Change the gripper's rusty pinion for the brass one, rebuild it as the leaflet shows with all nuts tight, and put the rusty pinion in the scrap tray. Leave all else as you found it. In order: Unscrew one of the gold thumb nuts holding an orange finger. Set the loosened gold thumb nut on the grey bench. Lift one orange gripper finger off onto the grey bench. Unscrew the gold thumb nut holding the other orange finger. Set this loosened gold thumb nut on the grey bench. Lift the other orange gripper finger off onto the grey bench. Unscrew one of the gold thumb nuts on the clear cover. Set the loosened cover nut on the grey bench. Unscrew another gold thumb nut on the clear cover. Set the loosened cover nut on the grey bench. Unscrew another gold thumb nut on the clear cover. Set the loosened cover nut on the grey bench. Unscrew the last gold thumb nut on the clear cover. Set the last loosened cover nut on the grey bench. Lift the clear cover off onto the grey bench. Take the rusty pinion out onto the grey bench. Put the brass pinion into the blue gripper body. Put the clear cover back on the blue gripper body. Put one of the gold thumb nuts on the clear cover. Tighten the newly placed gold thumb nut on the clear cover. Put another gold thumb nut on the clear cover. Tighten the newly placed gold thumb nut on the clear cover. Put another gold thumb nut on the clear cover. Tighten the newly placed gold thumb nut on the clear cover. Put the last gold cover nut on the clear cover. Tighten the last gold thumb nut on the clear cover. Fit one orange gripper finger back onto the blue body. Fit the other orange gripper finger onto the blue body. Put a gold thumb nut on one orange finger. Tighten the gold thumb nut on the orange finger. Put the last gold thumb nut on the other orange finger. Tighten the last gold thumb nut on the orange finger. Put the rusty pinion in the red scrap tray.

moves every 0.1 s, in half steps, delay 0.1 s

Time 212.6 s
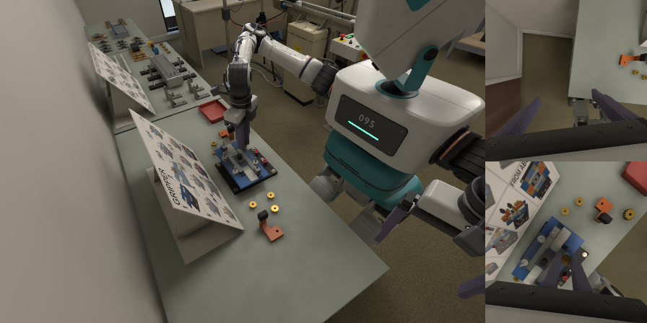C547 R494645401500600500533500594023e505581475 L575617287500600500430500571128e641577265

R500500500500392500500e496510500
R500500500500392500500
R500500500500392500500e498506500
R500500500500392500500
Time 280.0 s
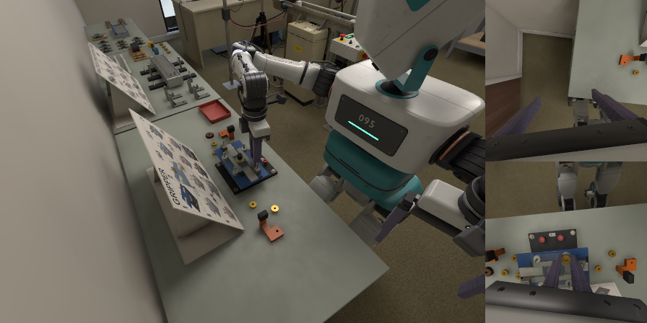C547 R504644384500600500507500400021e496587458 L575617287500600500430500571128e641577265

R500502500500608498500e504488502
R500502500500608498500
R500500500500608500500
R500500500500608500500e506484500
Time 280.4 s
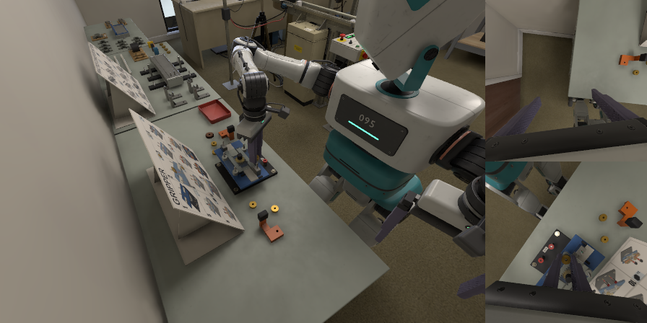C547 R504644384500600500432500427021e496585458 L575617287500600500430500571128e641577265

R500500500500608500500
R500500500500608500500
R500500500500608500500e506482500
R500500500500606500500
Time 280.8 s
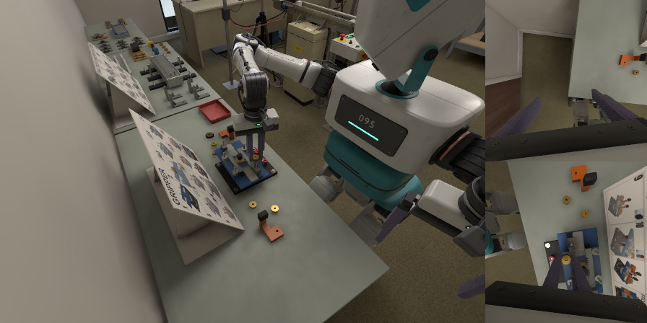C547 R504644384500600500400500500021e498581459 L575617287500600500430500571128e641577265

R500500500500606500500
R498500500500608498500e506484500
R498500500500608498500
R498500500500608500500
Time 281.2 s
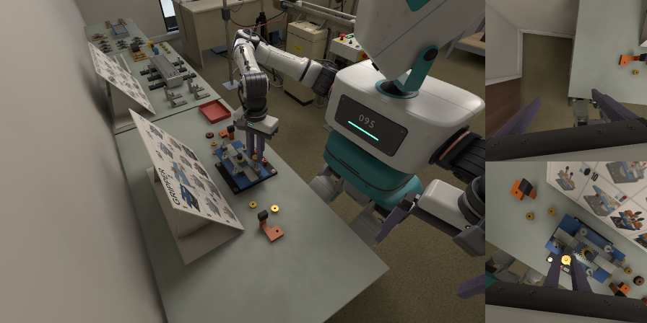C547 R504644384500600500431500572021e499578459 L575617287500600500430500571128e641577265

R498500500500608500500e508482502
R498500500500608500500
R498500500500608500500
R498500500500608500500e508482500
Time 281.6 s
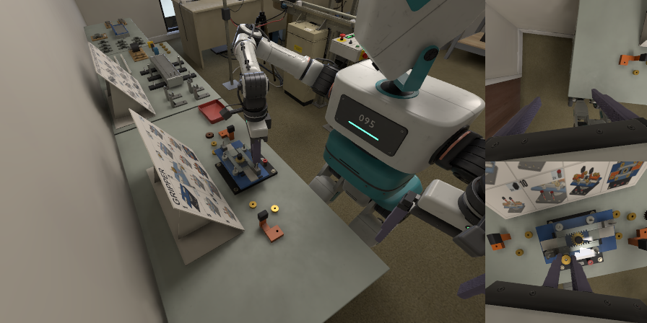C547 R504644384500600500506500600021e500575459 L575617287500600500430500571128e641577265

R498500500500608500500
R498500500500602500510
R498500500500564500507
hold
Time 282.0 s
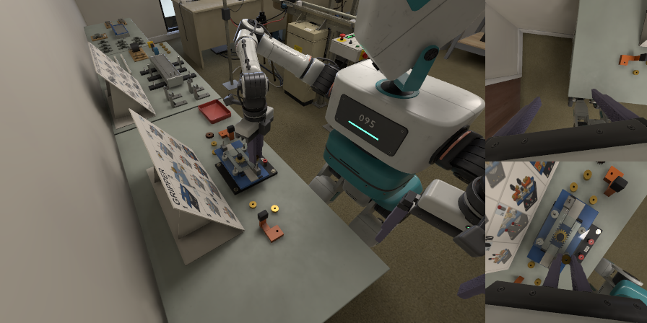C547 R504644383501600500573500569021e502572459 L575617287500600500430500571128e641577265

hold
hold
R500500500500500500500
R502500500500492500500
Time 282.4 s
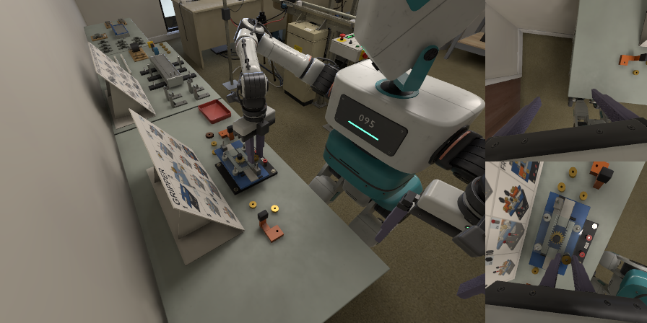C547 R503644384500600500575500566028e502572459 L575617287500600500430500571128e641577265

R500500500500452500500e500502500
R500500500500408500500
R500500500500390500500
R500502500500386500500e490520502
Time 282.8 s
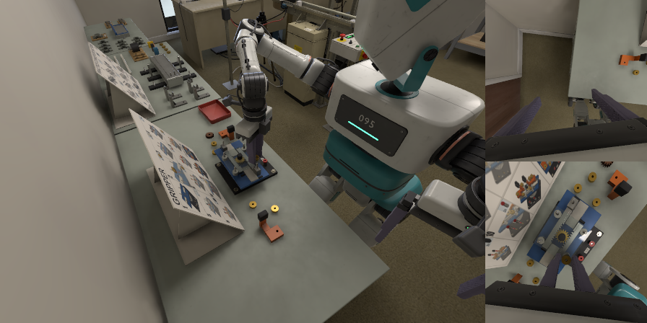C547 R504644383500600500538500593028e501575459 L575617287500600500430500571128e641577265

R500500500500386500500
R500500500500386502500e494514500
R500500502500386500500
R500500500500386500500
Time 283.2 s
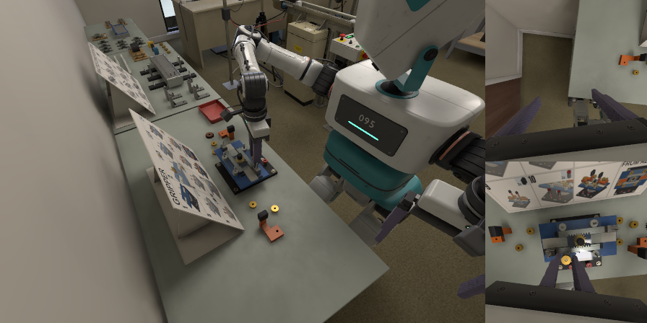C547 R504644384500600500454500589028e499578459 L575617287500600500430500571128e641577265

R500500500500386500500e494514498
R500500500500386500500
R500500500500386500500
R500502500500386502500e496510498
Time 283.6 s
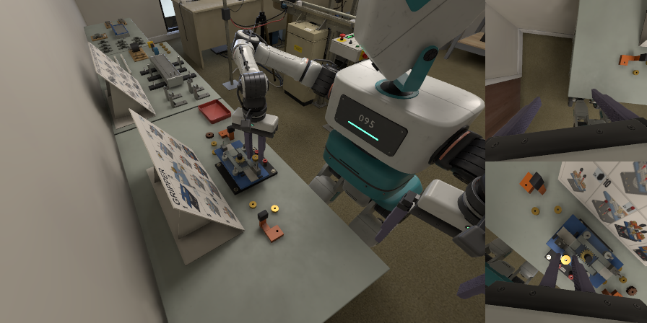C547 R504644384501600500403501523028e497582458 L575617287500600500430500571128e641577265

R500500500500386502500
R500500500500386500500
R500500500500386500500e496512498
R500500500500386500500
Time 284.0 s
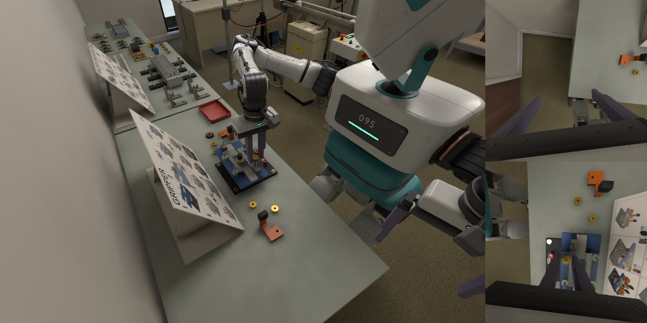C547 R504644384500600500420500441028e497585458 L575617287500600500430500571128e641577265

R500500500500386500500
R500502500500386500500e496512498
R500500500500386500500
R500498500500384500500
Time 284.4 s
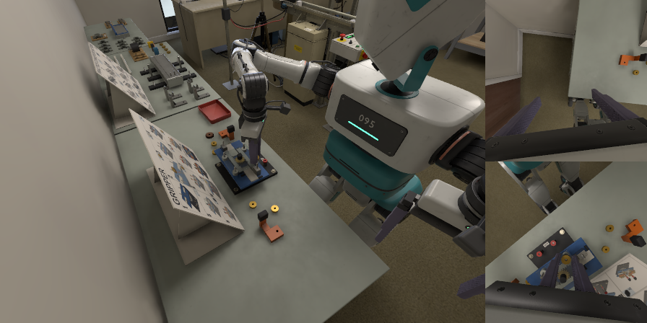C547 R503644384500600500493500400028e496588457 L575617287500600500430500571128e641577265

R500500500498384500500e498510500
R500502500498386500500
R500500500500386502500
R500500500500394502500
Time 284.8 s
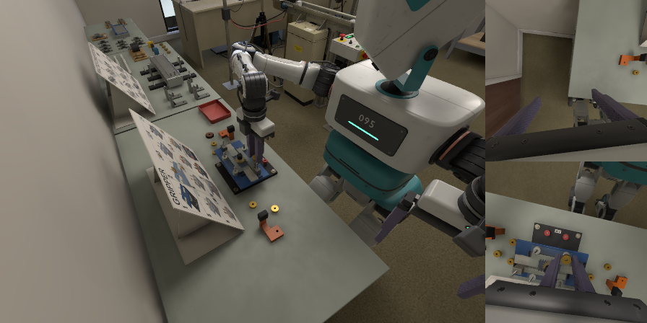C547 R504644384500600500572500431028e495591457 L575617287500600500430500571128e641577265

R500500500500434500500
hold
hold
hold
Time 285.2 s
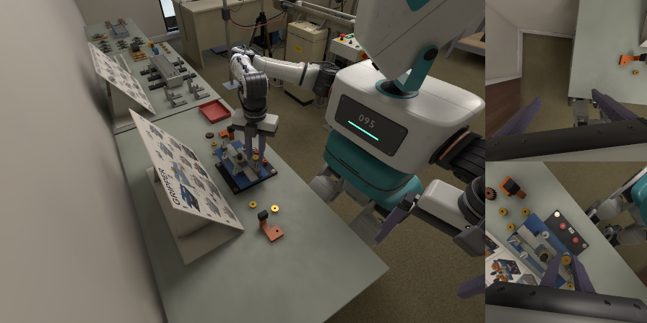C547 R503644384500600500593500464028e494592457 L575617287500600500430500571128e641577265

R500500500500500500472
hold
hold
hold
hold
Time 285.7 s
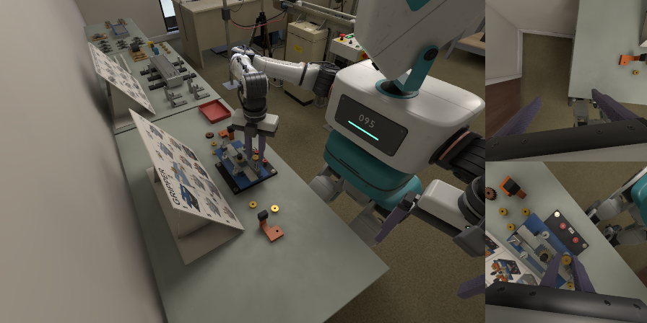C547 R504644384500600500594500465023e494592457 L575617287500600500430500571128e641577265

hold
R498500500500524500500e502492502
R498500500500568500500
R498500500500598500500
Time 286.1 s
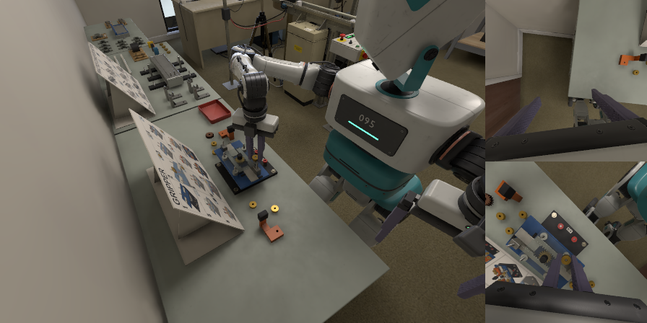C547 R504644384500600500583500444023e495591457 L575617287500600500430500571128e641577265

R498500500500608500500e504486504
R498500500500610500500
R498500500500610500500
R498500500500608500500e504486502
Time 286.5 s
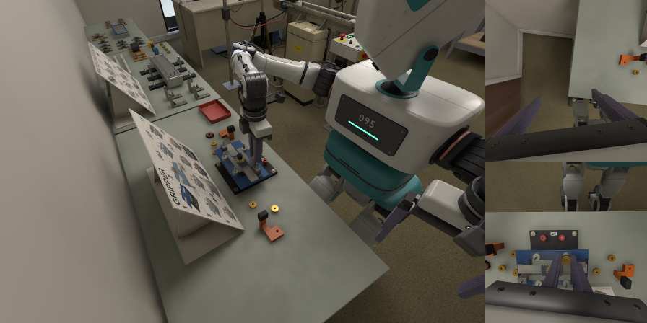C547 R504644384500600500516500401023e495589458 L575617287500600500430500571128e641577265

R498500500500608500500
R498500500500610500500
R498500500500610500500e506482502
R498500500500608500500
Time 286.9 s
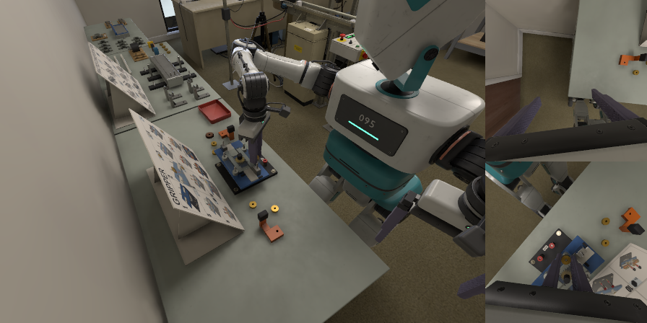C547 R504644383500600500439500421023e496585458 L575617287500600500430500571128e641577265

R498500500500608500500
R498500500500610500500
R500500500500610500500e506482502
R500500500500608500500
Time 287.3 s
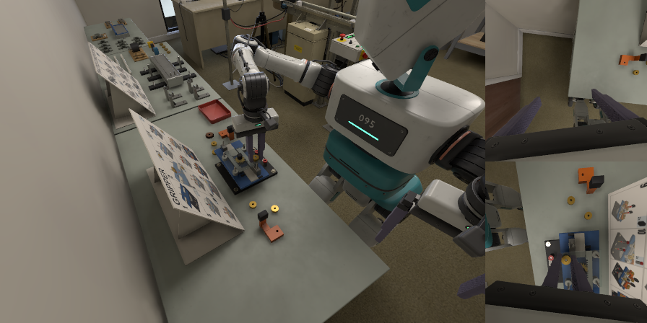C547 R504644383500600500400500491023e497583458 L575617287500600500430500571128e641577265

R500500500500608500500
R500500500500608498500e506484502
R500500500500608498500
R500500500500608500500
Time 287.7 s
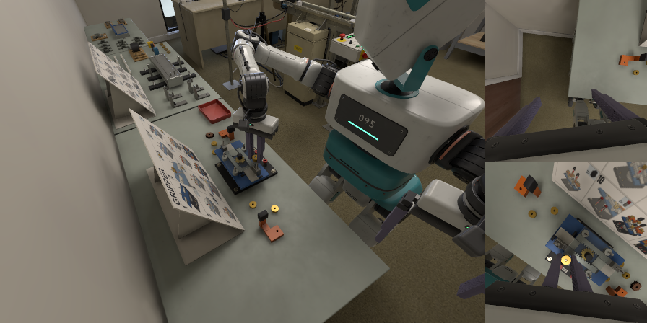C547 R504644383500600500426500567023e498579459 L575617287500600500430500571128e641577265

R500500500500608500500e508482502
R500500500500608500500
R500500500500608500500
R500500500500608500500e508482502
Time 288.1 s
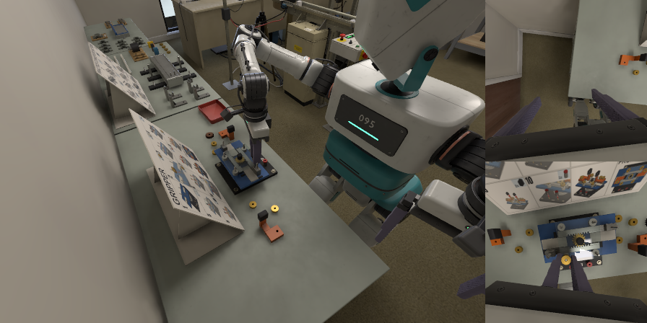C547 R504645384500600500498500600023e500576459 L575617287500600500430500571128e641577265

R500500500500608500500
R500500500500608500500
R500500500498606500500e510480500
R500500500498582500510
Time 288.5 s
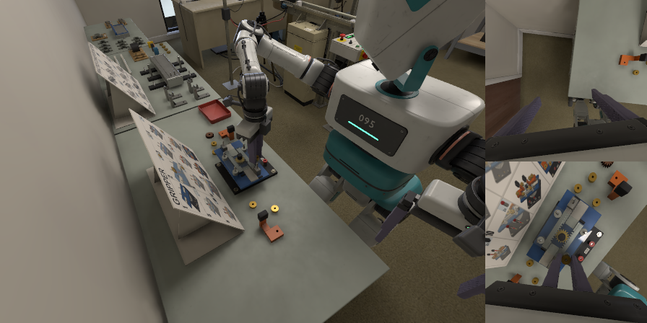C547 R504645384500600500577500564023e502572459 L575617287500600500430500571128e641577265

R500500500500540500506
hold
hold
hold
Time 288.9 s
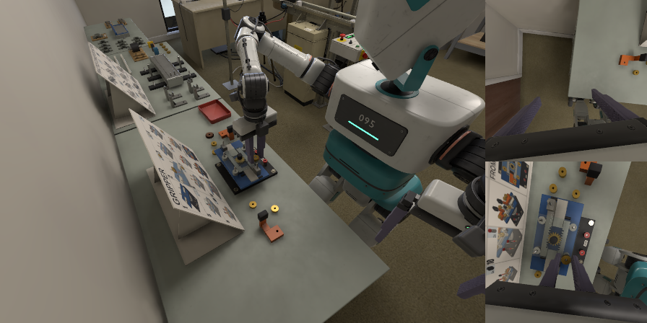C547 R504645384500600500583500556029e502571458 L575617287500600500430500571128e641577265

hold
R500500500500474500500
R500500500500428500500
R500500500500394500500e492518502
R500500500500384500500
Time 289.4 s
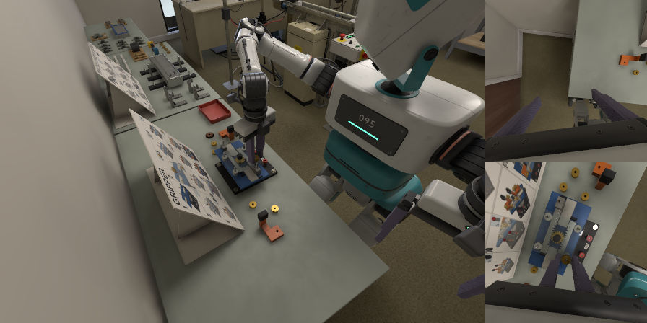C547 R504645384500600500558500582029e501573459 L575617287500600500430500571128e641577265

R500500500500382500500
R500500500500382500500e492516500
R500500500500384500500
R500500500500384500500
